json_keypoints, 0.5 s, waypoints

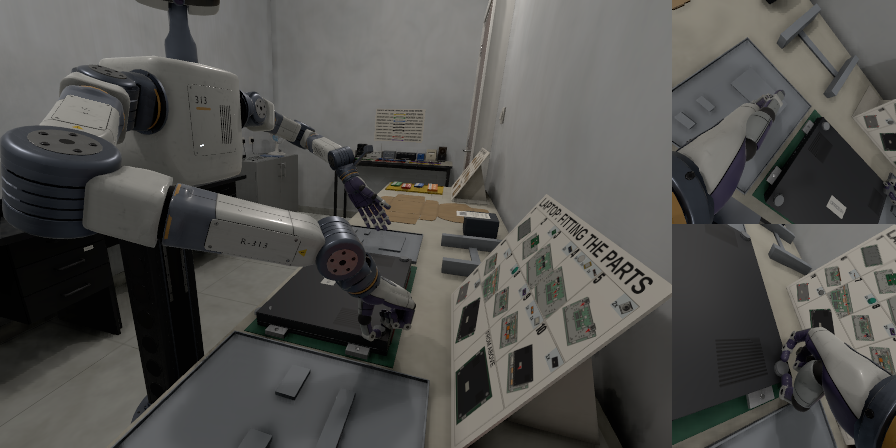R 607 -190 19, 2 2 -100, 63 77 3, 6, tips 9 32 108, 23 61 108, 7 45 70, -10 41 63, -22 40 56. L 466 256 110, 30 -81 -50, -54 -58 61, 30, tips 56 -104 74, 27 -143 97, 4 -154 102, -18 -145 97, -40 -123 85. Base. Camera 688 -690 380, -31 90 -30, 94 33 3
{"right": {"points": [604.9, -192.3, 138.8, 599.1, -199.9, 18.5, 615.3, -180.1, 19.2], "thumb": [8.6, 32.4, 107.6], "index": [23.1, 61.4, 108.5], "middle": [6.5, 44.7, 69.8], "ring": [-9.8, 40.9, 62.6], "little": [-21.7, 40.0, 56.3]}, "left": {"points": [429.8, 353.4, 170.9, 452.3, 241.8, 125.6, 478.9, 270.5, 95.2], "thumb": [55.9, -104.0, 74.1], "index": [26.8, -143.4, 97.1], "middle": [4.3, -153.7, 101.7], "ring": [-17.7, -145.0, 97.4], "little": [-39.7, -122.9, 85.3]}, "base": [0.0, 0.0, 0.000]}

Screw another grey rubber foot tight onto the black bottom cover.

{"right": {"points": [603.8, -190.6, 137.3, 596.2, -199.8, 17.0, 615.1, -176.8, 17.7], "thumb": [19.7, 28.4, 106.4], "index": [17.7, 65.0, 108.1], "middle": [6.5, 44.7, 69.9], "ring": [-9.8, 40.9, 61.8], "little": [-21.4, 40.0, 55.7]}, "left": {"points": [429.7, 353.7, 170.8, 452.1, 242.1, 125.6, 478.7, 270.7, 95.2], "thumb": [56.7, -104.0, 73.8], "index": [26.9, -143.4, 97.2], "middle": [4.3, -152.8, 102.6], "ring": [-17.6, -144.7, 97.7], "little": [-39.7, -122.5, 85.3]}}
